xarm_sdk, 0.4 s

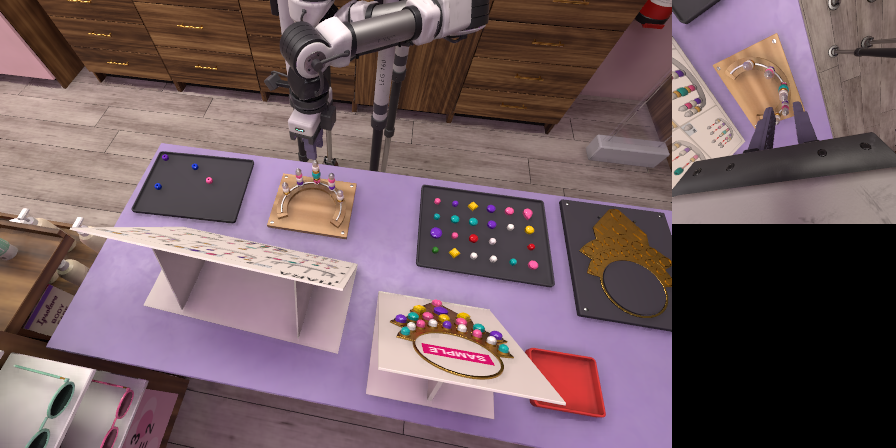R 573 125 151, 0 0 -100, -100 -3 0, 26. Base. Camera 1027 354 714, -46 -19 -87, -35 93 -1
arm.set_servo_cartesian([573.0, 124.8, 151.4, -180.0, -0.1, -88.4])
arm.set_gripper_position(200)
base.move(0.0, 0.0, 0.0)

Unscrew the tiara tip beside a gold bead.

arm.set_servo_cartesian([574.2, 119.4, 126.1, -180.0, -0.1, -88.6])
